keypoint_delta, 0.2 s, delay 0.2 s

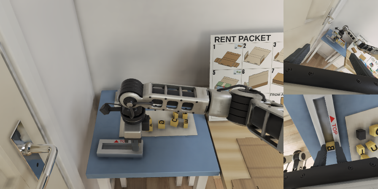R -42 609 462, 0 100 0, 4 0 100, 23. L -99 340 -102, -13 29 95, 90 -37 23, 110. Camera 648, -3 66 75, 100 4 0

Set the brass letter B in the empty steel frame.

R501504500501500507500500495 L500500500
